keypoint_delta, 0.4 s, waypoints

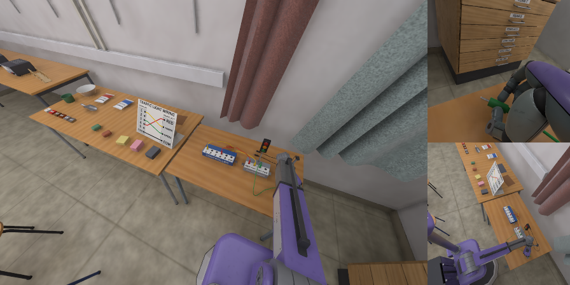R 551 904 420, 38 92 5, 26 -5 -96, 0, tips 18 35 104, 19 58 104, 6 34 78, -8 29 71, -17 31 63. Base. Head 23 49. Camera 926, 0 75 66, 100 0 0

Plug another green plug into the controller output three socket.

R458431486486506489501499497t500501499i501497499m500500500r500500498l500500501 E500500
